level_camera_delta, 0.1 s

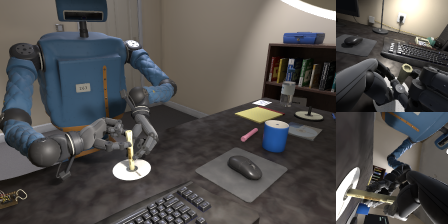R -124 301 617, 98 19 9, -3 -30 95, 19, tips 17 22 123, 26 71 125, 6 43 74, -13 41 66. L -108 361 622, -44 70 -56, -86 -16 48, 4, tips 15 -31 123, 24 -57 124, 6 -44 68, -13 -42 60. Camera 407, 0 33 94, 100 1 0

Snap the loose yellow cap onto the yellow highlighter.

R486494498500500501499t500500500i500500500m500500500r500500500 L500500500500500500496t501496499i500504499m500500499r500500499
